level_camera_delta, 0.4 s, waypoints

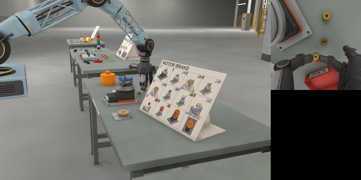R 59 422 1470, -1 100 -1, 23 1 97, 14, tips 0 -20 159, 30 95 176, 0 18 161, -30 103 174. Base. Camera 472, 0 28 96, 100 0 0

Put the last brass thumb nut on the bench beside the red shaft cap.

R500535499501498499486t500518489i500500500m500472482r500505496 B500500500
